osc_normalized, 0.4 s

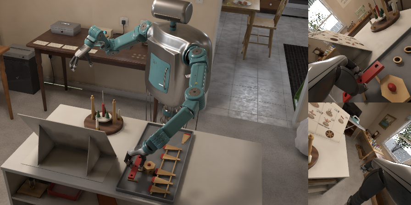R 484 -295 230, 0 0 -100, 100 0 0, 96, tips 15 -12 123, 21 106 124, 4 106 125. L 560 457 69, 0 0 -100, -65 76 0, 21, tips 15 -27 124, 21 -63 126, 4 -64 125. Base. Camera 1205 1465 1157, -50 -69 -53, -83 56 6

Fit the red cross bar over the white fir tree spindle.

[0.000, 0.000, 0.000, 0.000, 0.000, 0.000, -1.00, 0.000, 0.000, 0.000, 0.000, 0.000, 0.000, 0.000, 0.000, 0.000, -0.129, -0.386, 0.244, 0.004, -0.002, -0.377, 0.86, 0.000, 0.000, 0.000, 0.000, 0.000, 0.000, 0.000, 0.000, 0.000, 0.000, 0.000, 0.000]
